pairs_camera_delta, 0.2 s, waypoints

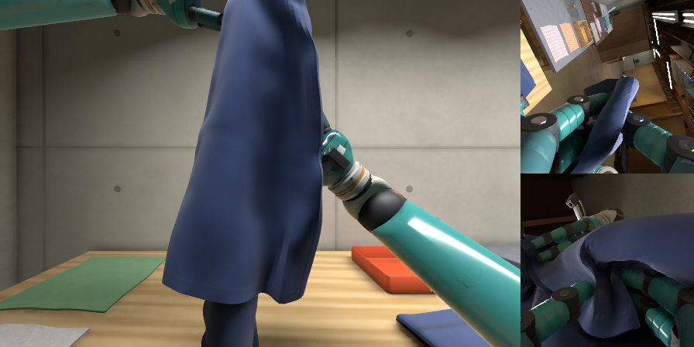R 15 -98 297, -74 -67 -3, -67 74 -2, 20, tips 0 -20 146, 12 18 147, -12 16 147. L -13 -269 302, 98 17 -9, 13 -93 -35, 0, tips 0 11 146, 12 -5 147, -12 -4 147. Base. Head 0 0. Camera 315, 0 -100 0

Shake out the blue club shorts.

R: position x=+2 y=+4 z=+0 rotation rx=-0.3 ry=+0.2 rz=-0.1 grip=-11 thumb thumb_x=+0 thumb_y=+7 thumb_z=-1 index index_x=+0 index_y=-6 index_z=+0 middle middle_x=+0 middle_y=-6 middle_z=+0 | L: position x=+0 y=+0 z=-1 rotation rx=-0.6 ry=-0.8 rz=+0.1 thumb thumb_x=+0 thumb_y=-32 thumb_z=-20 index index_x=+0 index_y=+26 index_z=-15 middle middle_x=+0 middle_y=+24 middle_z=-14 | base forward=+0 left=+0 turn_left=+0.0 | head pan=+0.0 tilt=+0.2
